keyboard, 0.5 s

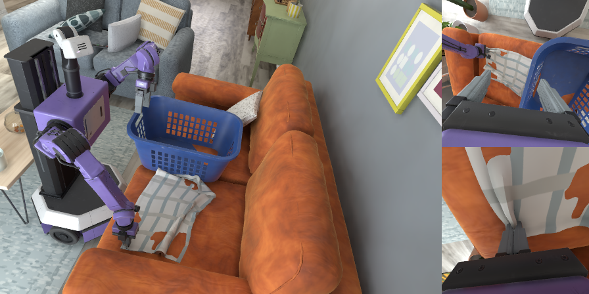R -192 1186 650, 4 100 -8, 99 -5 -12, 5. L -205 736 1031, -4 95 -31, 12 31 94, 94. Camera 1202, 12 65 75, 98 -18 0

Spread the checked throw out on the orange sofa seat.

R> a10 r19 s15 k6 j1 x3
